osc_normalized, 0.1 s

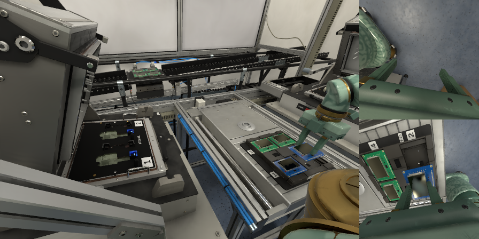R 178 -661 904, 4 7 -100, -92 38 0, 39. L 40 473 559, 0 0 -100, 27 96 0, 110. Base. Head -42 33. Camera 184 -60 1276, 62 -56 -55, -67 -74 0

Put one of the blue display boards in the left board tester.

[0.074, 0.127, 0.038, 0.005, 0.004, 0.000, 0.47, 0.000, 0.000, 0.000, 0.000, 0.000, 0.000, -1.00, 0.000, 0.000, 0.000, 0.000, 0.000]
